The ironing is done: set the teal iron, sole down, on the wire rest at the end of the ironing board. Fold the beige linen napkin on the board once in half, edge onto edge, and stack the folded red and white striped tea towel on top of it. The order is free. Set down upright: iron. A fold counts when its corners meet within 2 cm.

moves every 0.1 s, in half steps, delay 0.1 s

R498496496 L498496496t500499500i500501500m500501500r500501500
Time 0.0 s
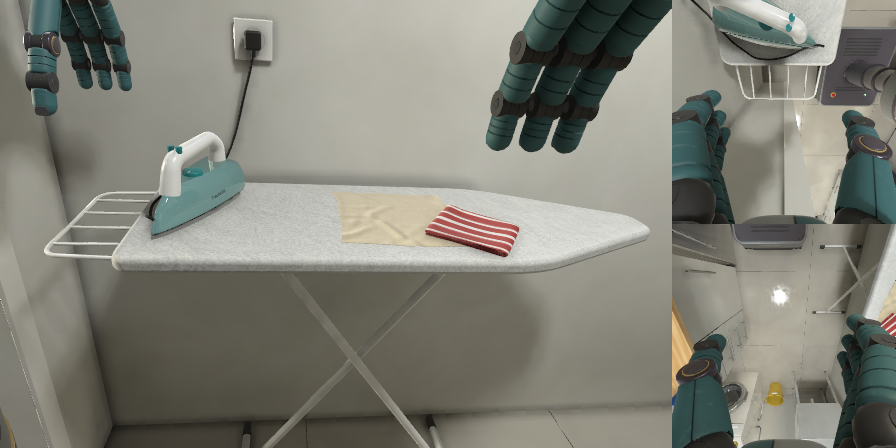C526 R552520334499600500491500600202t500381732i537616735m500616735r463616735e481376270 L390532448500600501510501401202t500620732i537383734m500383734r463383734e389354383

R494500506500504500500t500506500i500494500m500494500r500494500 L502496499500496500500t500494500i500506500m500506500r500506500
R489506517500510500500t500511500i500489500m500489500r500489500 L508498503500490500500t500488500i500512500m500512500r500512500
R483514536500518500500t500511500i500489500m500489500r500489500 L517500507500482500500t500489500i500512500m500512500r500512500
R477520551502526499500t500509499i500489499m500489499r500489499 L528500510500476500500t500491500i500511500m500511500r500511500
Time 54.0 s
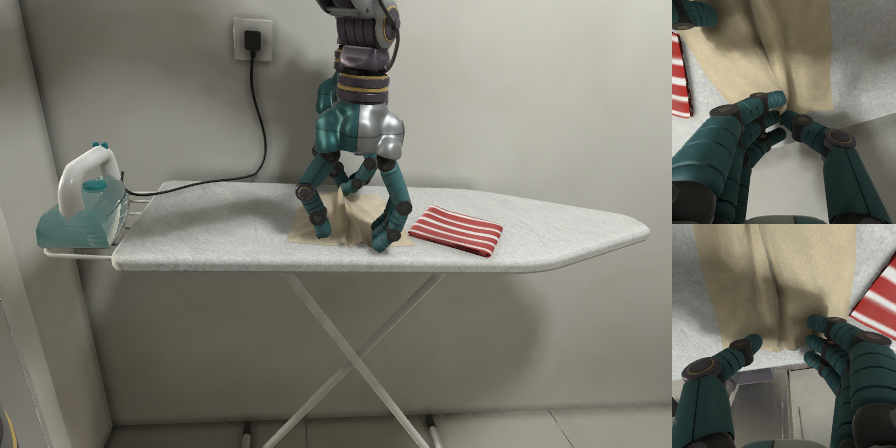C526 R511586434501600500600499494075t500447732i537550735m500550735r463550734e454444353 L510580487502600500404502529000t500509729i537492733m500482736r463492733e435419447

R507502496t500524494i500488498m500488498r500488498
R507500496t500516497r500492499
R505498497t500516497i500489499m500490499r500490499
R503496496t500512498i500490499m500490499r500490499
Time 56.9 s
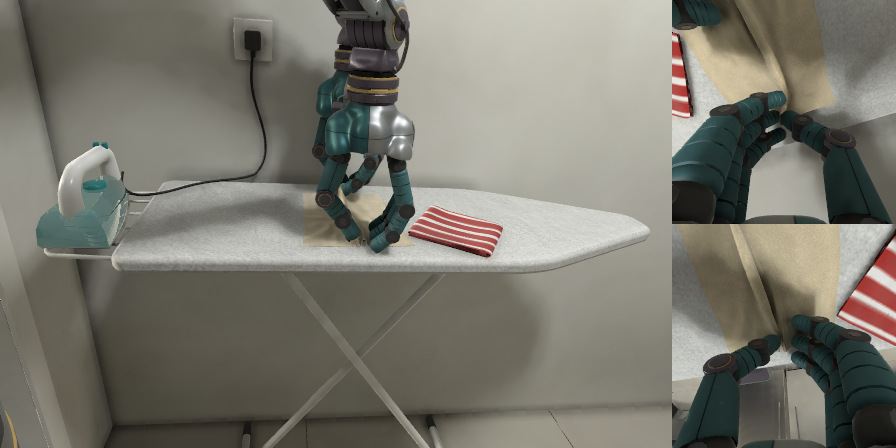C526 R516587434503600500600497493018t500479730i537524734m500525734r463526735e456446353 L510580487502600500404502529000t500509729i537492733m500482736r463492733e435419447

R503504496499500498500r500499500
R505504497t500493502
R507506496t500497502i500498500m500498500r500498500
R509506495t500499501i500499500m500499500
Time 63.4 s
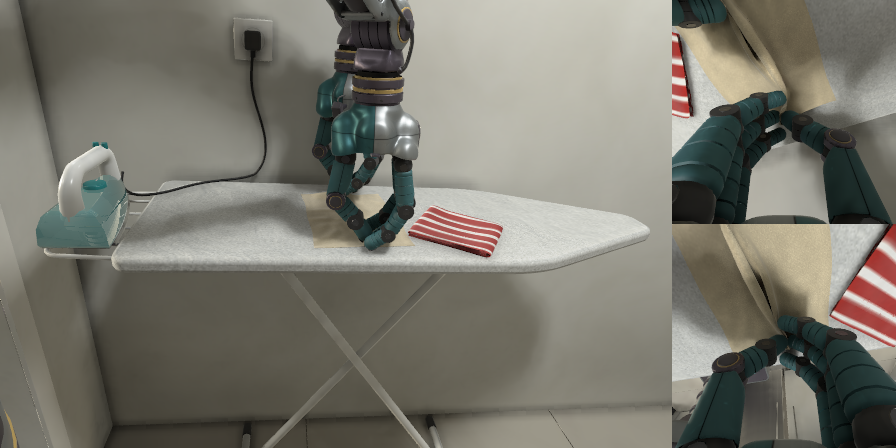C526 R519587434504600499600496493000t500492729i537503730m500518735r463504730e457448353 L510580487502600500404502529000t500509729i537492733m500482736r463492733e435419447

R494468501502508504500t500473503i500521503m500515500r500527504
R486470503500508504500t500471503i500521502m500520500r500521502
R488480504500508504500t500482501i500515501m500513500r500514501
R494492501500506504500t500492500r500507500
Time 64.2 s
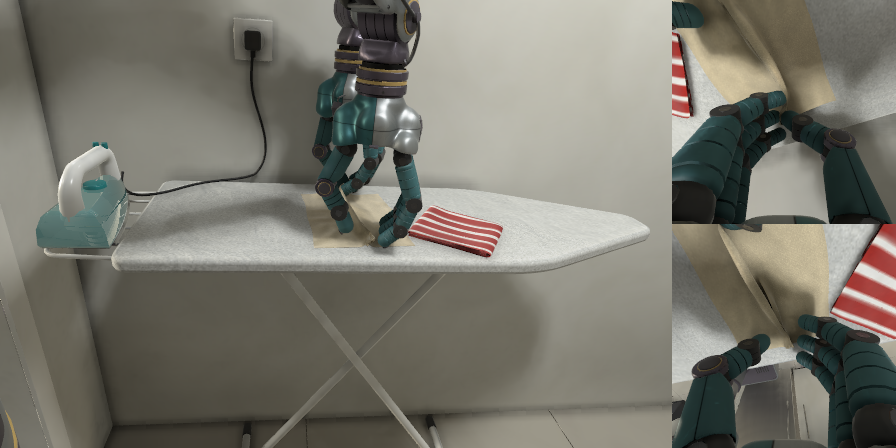C526 R518585435500600499599500486047t500461732i537536735m500536734r463536734e459448352 L510580487502600500404502529000t500509729i537492733m500482736r463492733e435418447

R495510498t500497500i500504500m500504500r500504500
R491504496t500497500i500503500m500502500r500502500
R488504495t500492500i500507500m500505500r500505500
R486502496t500493501i500504500m500502500r500502500
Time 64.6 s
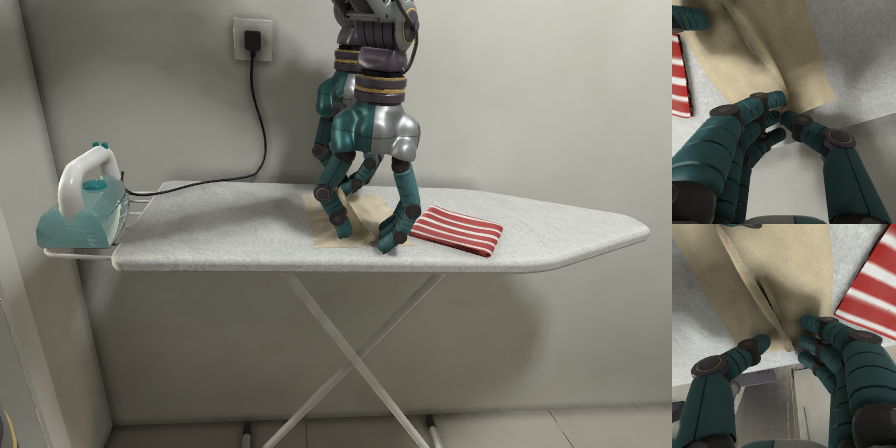C526 R517587435500600500599500486051t500461731i537539735m500540734r463539735e459449352 L510580487502600500404502529000t500509729i537492733m500482736r463492733e435419447

R486502496t500487501i500510500m500507500r500507500
R486502496t500490501i500506500m500504500r500503500
R486502496t500484501i500510500m500509500r500507500
R486502496t500489501i500506500m500506500r500504500
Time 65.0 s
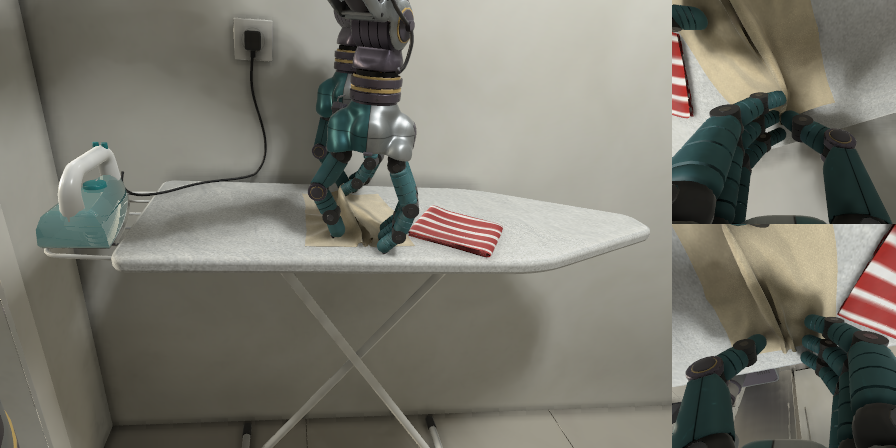C526 R515587435500600500599500486064t500453731i537547734m500545734r463544735e458448352 L510580487502600500404502529000t500509729i537492733m500482736r463492733e435419447

R486502496t500484501i500510500m500511500r500509500
R486502496
R486502496t500484500i500512500m500513500r500513500
R486502496
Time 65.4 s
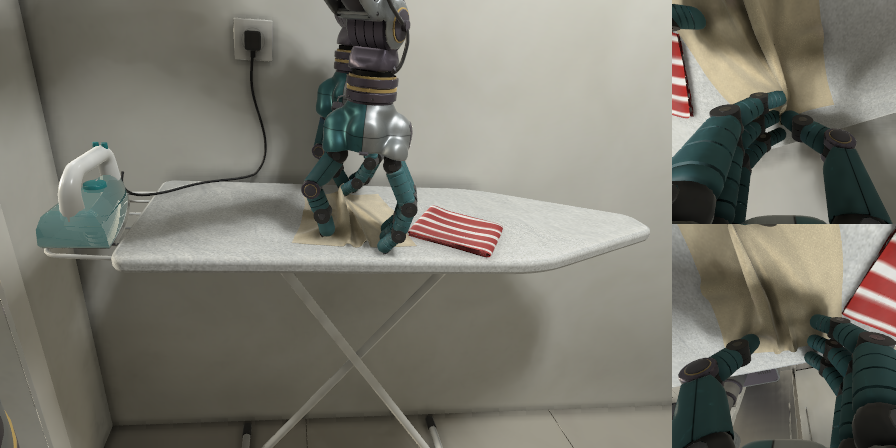C526 R513587435500600500599500486087t500440732i537556734m500555734r463553734e457447353 L510580487502600500404502529000t500509729i537492733m500482736r463492733e435419447

R486502496t500485499i500513499m500513499r500515499
R488502495t500488500i500511500m500512500r500513500
R488502495t500488500i500511500m500512500r500513500
R488500495t500489500i500511500m500512500r500511500
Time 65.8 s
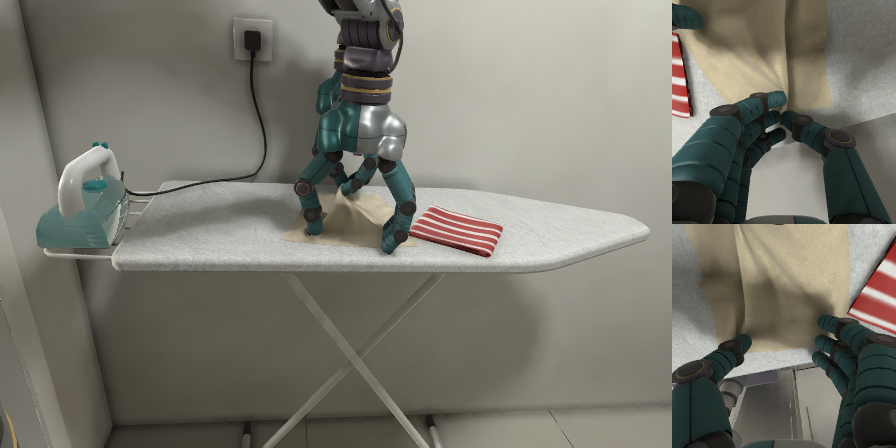C526 R511587435500600500599500486114t500426731i537568734m500568734r463568734e456446353 L510580487502600500404502529000t500509729i537492733m500482736r463492733e435419447

R488500495m500510500r500509500
R488500495t500493500m500505500r500504500
R486500496t500503501i500498501m500498501r500498501
R486500496m500497501
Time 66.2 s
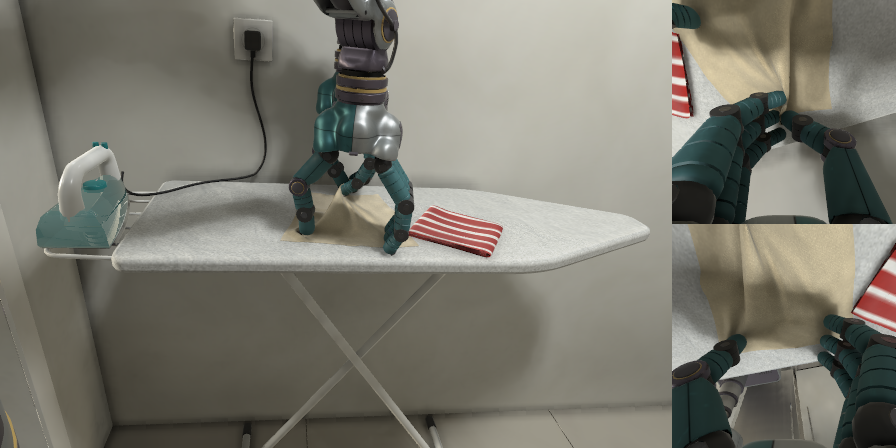C526 R510587435501600500599499486131t500418731i537578734m500577734r463577734e454445354 L511580487502600500404502529000t500509729i537492733m500482736r463492733e435419447

R486500496i500498500r500498500
R487502498t500501500m500499500r500500499
R491502496t500498500i500501500m500501500r500501500
Rm500501500r500502500
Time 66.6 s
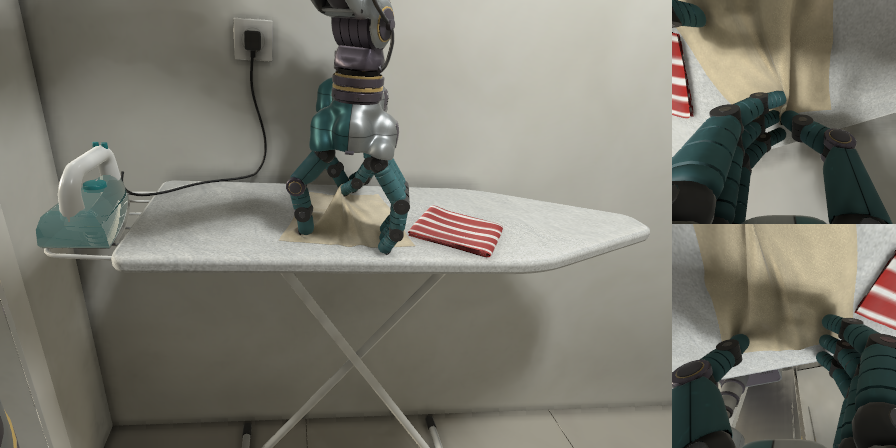C526 R508587435500600500599500486125t500424732i537575734m500576734r463575734e453444354 L510580487502600500404502529000t500509729i537492733m500482736r463492733e435419447

Rt500496500
Ri500501500
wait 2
Rt500497499
hold
Rt500497500
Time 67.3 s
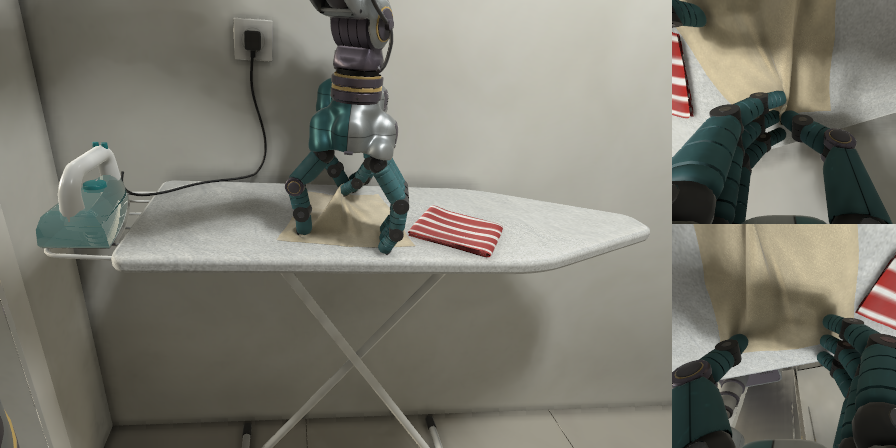C526 R508587435500600500599500486128t500421732i537576734m500577734r463576734e453444354 L510580487502600500404502529000t500509729i537492733m500482736r463492733e435419447

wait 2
Rt500499500
Rm500499501
R495498496t500501500r500499500
R495488496t500502500i500500501
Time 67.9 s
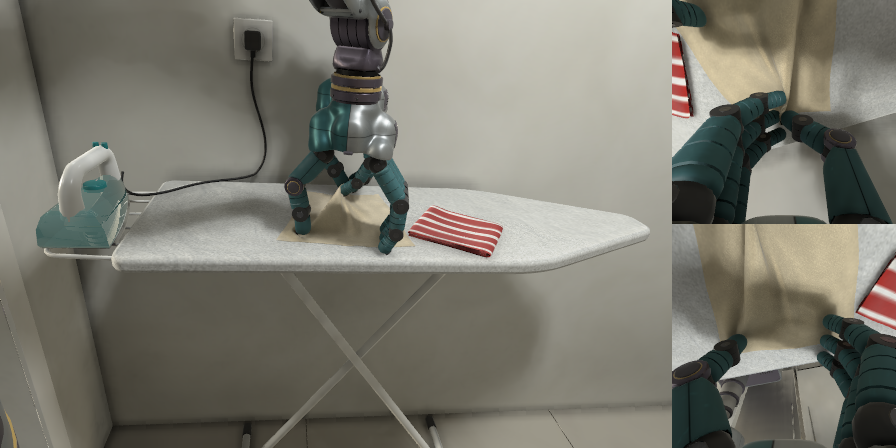C526 R508587435501600500599499486130t500419732i537577734m500577735r463576734e453444354 L510580487502600500404502529000t500509729i537492733m500482736r463492733e435419447

R498478496499502498500t500505500i500496500m500496500r500496500
R501472497499504494500t500510500i500490500m500491499r500490500
R500474496498504492500t500512500i500489499m500489499r500488500
R498484496499502494500i500488500m500488500r500488500
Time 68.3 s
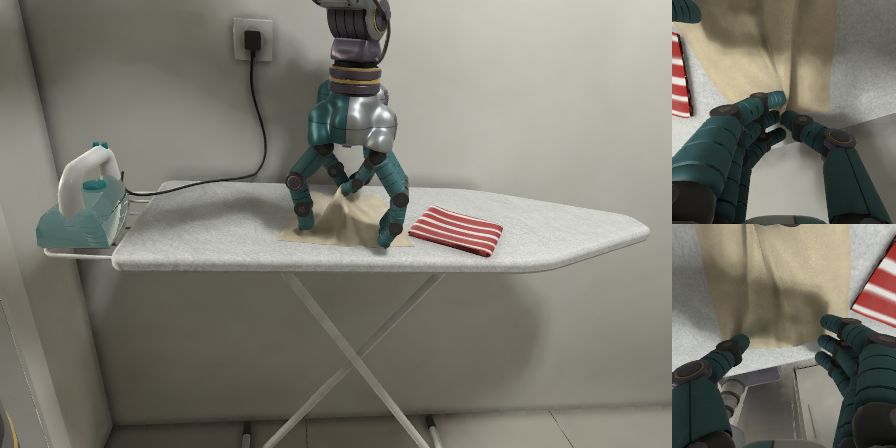C526 R508583435503600499599497484117t500426732i537570735m500571734r463570734e451441354 L510580487502600500404502529000t500509729i537492733m500482736r463492733e435419447

Rt500508500i500488500m500488500r500488500
R501496497t500511500i500488500m500488500r500488500
Rt500512500i500488500m500488500r500488500
Rt500512500i500488500m500488500r500488500
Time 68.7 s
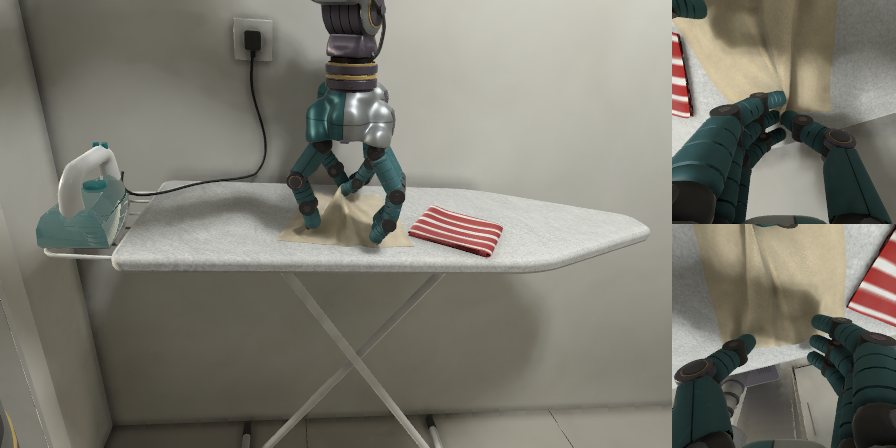C526 R508583435505600499599495484091t500437732i537556734m500556734r463555734e449440354 L511580487502600500404502529000t500509729i537492733m500482736r463492733e435419447

Rt500512500i500488500m500488500r500488500
Rt500512500i500488500m500488500r500488500
Rt500512500i500488500m500488500r500489500
Rt500512500i500495500m500495500r500495500
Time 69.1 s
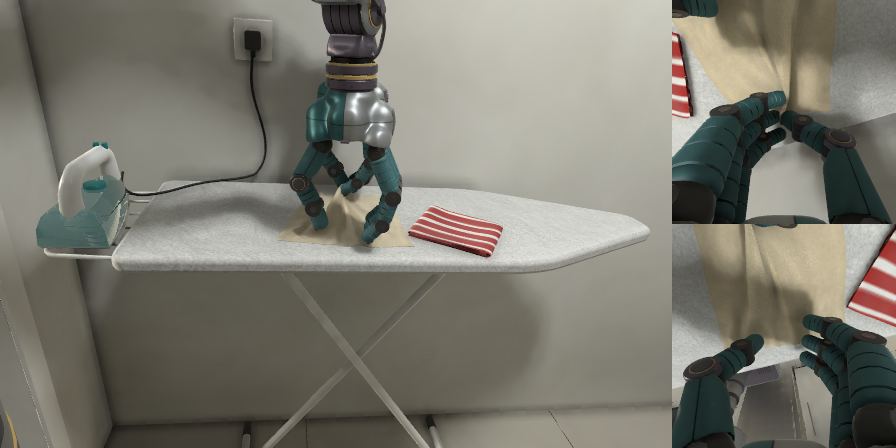C526 R508582435505600499599495484063t500451732i537541734m500542734r463541734e449440354 L510580487502600500404502529000t500509729i537492733m500482736r463492733e435419447

Rt500505500i500496500m500495500r500496500
Rt500505500
Rm500498500
Rt500501500
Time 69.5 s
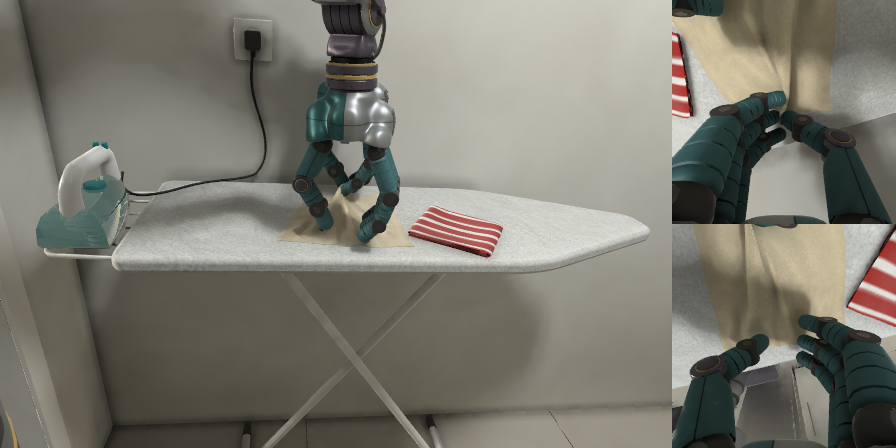C526 R508582435505600499599495484048t500460732i537536734m500536734r463535734e449440354 L510580487502600500404502529000t500509729i537492733m500482736r463492733e435419447

Rt500502500i500499500m500499500r500499500
Rt500508498i500496499m500495499r500496499
Rt500500501i500501500m500501500r500501500
Rt500500501i500501500m500501500r500501500
Rt500498501
Rt500499500
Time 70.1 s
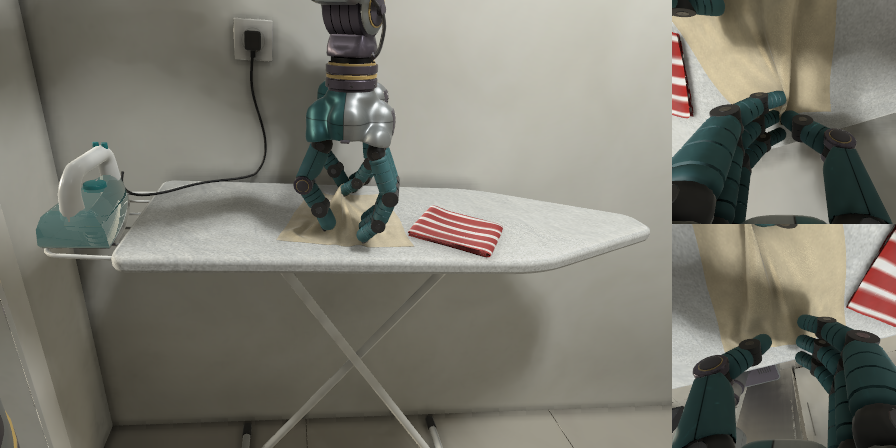C526 R508582435505600499599495484044t500463732i537535734m500535734r463535734e449440354 L510580487502600500404502529000t500509729i537492733m500482736r463492733e435419447

hold
R498500496
R498508496
R498518496
R498520496
R498518496
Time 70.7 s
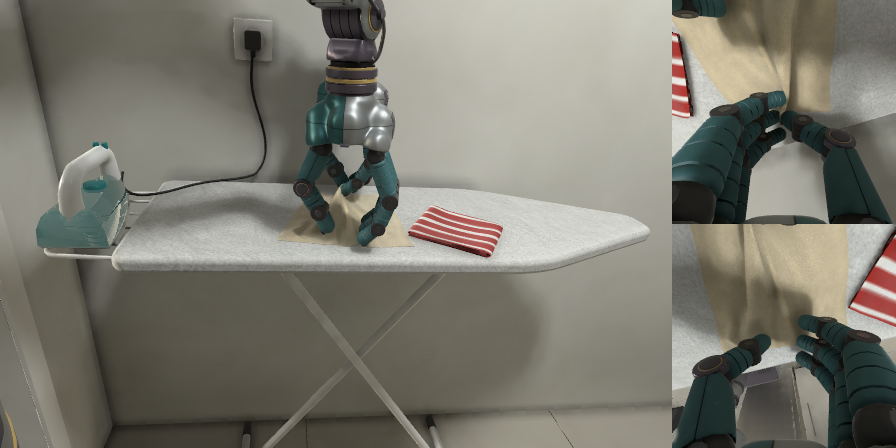C526 R508585435505600499599495484045t500462732i537535734m500535734r463535734e450441355 L510580487502600500404502529000t500509729i537492733m500482736r463492733e435419447

hold
Rt500503500i500497500m500497500r500497500
Rt500504500i500496500m500496500r500496500
hold
